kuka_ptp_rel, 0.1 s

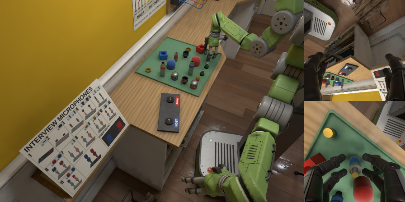R joints 44 -27 32 91 140 119 -14, 286 -397 54, 0 0 -100, -34 94 0, 34, tips 19 -25 146, 18 25 147, -18 25 146, -18 -24 147. L joints 69 -7 59 49 134 163 -101, 304 503 181, 26 -43 -87, 85 52 0, 126, tips 18 74 147, 18 -74 147, -18 -74 147, -18 74 147. Torso joints 832. Base. Camera 435 830 946, 12 -64 -76, -98 -20 0

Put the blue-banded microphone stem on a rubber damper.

R: PTP_REL {A1 -0.57, A2 0.27, A3 -0.07, A4 -0.17, A5 -0.02, A6 0.04, A7 0.55}
R: GRIP(34.3)
